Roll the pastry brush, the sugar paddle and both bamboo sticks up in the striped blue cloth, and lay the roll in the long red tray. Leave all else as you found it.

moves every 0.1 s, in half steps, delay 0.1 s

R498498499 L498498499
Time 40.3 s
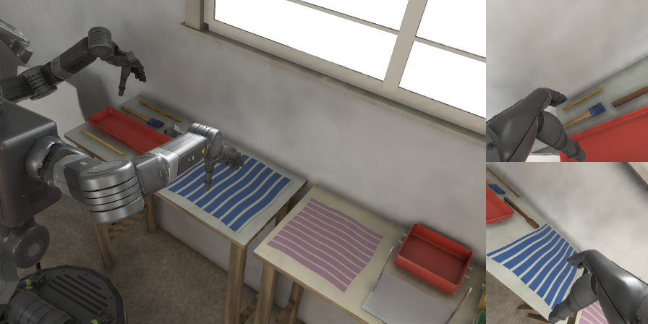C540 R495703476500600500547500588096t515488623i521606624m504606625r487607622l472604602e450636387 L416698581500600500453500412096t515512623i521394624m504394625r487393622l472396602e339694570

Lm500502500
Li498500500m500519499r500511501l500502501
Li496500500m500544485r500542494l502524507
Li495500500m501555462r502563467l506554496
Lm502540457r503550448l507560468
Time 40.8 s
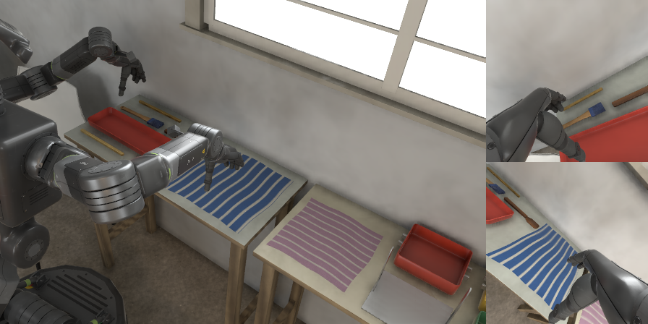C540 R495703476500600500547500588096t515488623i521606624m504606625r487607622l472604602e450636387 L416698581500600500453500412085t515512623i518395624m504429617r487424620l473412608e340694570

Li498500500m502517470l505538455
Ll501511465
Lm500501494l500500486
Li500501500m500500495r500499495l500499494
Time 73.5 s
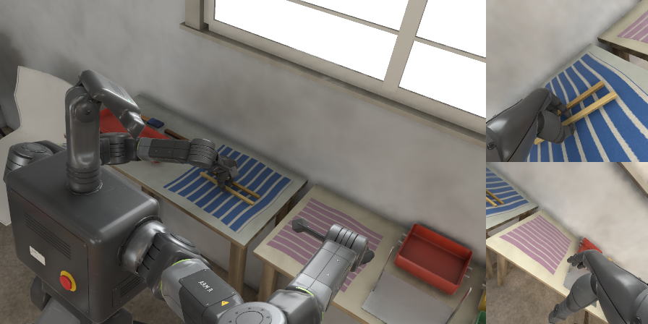C540 R568703399500600500558500582096t515488623i521606624m504606625r487607622l472604602e512636317 L502739504501600501442502419005t515467624i516440625m507455564r490458557l478459551e414712511

L497466501497500501500i500499500m499501507r500501506
L495450502m499500504l501500502
L487444516497498501500m500499504r500500504l500500502e501468514
L476448537m500500502
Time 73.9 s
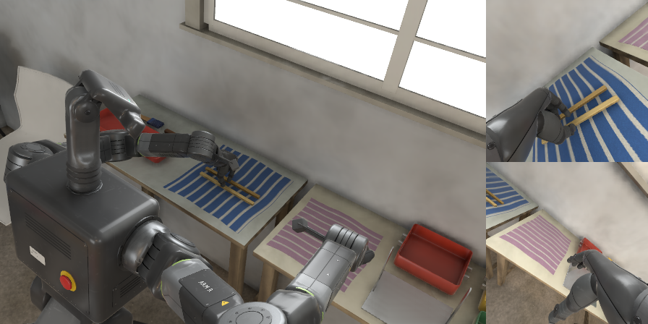C540 R568703399500600500558500582096t515488623i521606624m504606625r487607622l472604602e512636317 L501732505501600500442501419006t515468624i516438625m506457571r490459563l479460556e415709511

L460464563499500502500m500500502r500500502l500500502
L444478584m500500502l500500502
L437488593m500500502
L438490596r500500501l501500501
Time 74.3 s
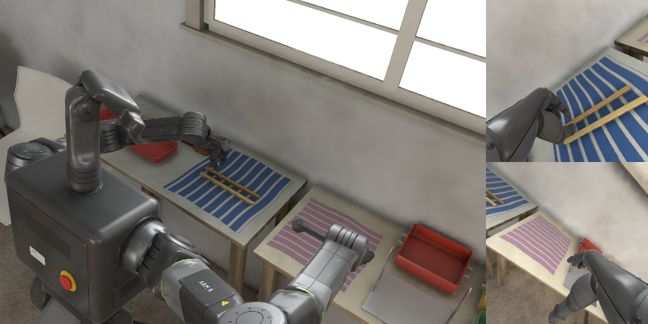C540 R568703399500600500558500582096t515488623i521606624m504606625r487607622l472604602e512636317 L493726517500600500442500419006t515468624i516438625m506456573r490459565l478461559e408705516

L440490595e430484522
L442490596e433482519
L442490596
L442490589
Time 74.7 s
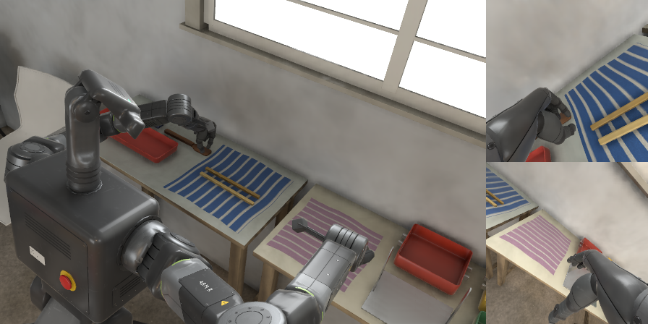C540 R568703399500600500558500582096t515488623i521606624m504606625r487607622l472604602e512637317 L481724536500600499442499419006t515468624i516438625m506457574r490459566l479461559e393702520

L447490578
L454492566
L466494552
L474496536
